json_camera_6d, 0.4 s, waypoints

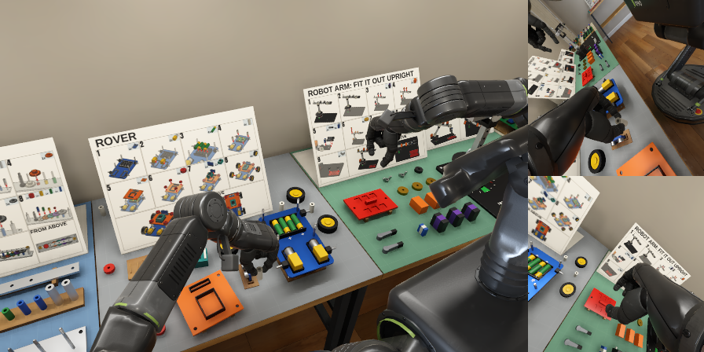R 267 -47 860, 0 77 64, -38 -59 71, 18, tips 15 24 124, 15 70 125, 7 43 74, -10 40 66, -21 39 59. L -9 197 780, -1 77 64, -93 24 -29, 2, tips 15 -34 124, 16 -57 126, 7 -44 63, -10 -42 56, -22 -41 51. Base. Camera 758, 0 -77 -64
{"right": {"position": [0.267, -0.047, 0.860], "rotation": [-0.923, 0.243, -0.297, -0.384, -0.595, 0.706], "gripper": 0.018, "thumb": [0.015, 0.024, 0.124], "index": [0.015, 0.070, 0.125], "middle": [0.007, 0.043, 0.074], "ring": [-0.010, 0.040, 0.066], "little": [-0.021, 0.039, 0.059]}, "left": {"position": [-0.009, 0.197, 0.780], "rotation": [0.380, 0.597, -0.707, -0.925, 0.240, -0.295], "gripper": 0.002, "thumb": [0.015, -0.034, 0.124], "index": [0.016, -0.057, 0.126], "middle": [0.007, -0.044, 0.063], "ring": [-0.010, -0.042, 0.056], "little": [-0.022, -0.041, 0.051]}, "base": [0.000, 0.000, 0.000]}

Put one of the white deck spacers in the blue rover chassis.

{"right": {"position": [0.267, -0.047, 0.860], "rotation": [-0.923, 0.243, -0.297, -0.384, -0.595, 0.706], "gripper": 0.019, "thumb": [0.015, 0.023, 0.124], "index": [0.015, 0.070, 0.125], "middle": [0.006, 0.043, 0.074], "ring": [-0.010, 0.040, 0.066], "little": [-0.021, 0.039, 0.060]}, "left": {"position": [0.013, 0.137, 0.802], "rotation": [0.380, 0.596, -0.708, -0.925, 0.239, -0.295], "gripper": 0.000, "thumb": [0.017, -0.043, 0.122], "index": [0.018, -0.048, 0.123], "middle": [0.007, -0.045, 0.062], "ring": [-0.010, -0.043, 0.056], "little": [-0.022, -0.042, 0.051]}, "base": [0.000, 0.000, 0.000]}
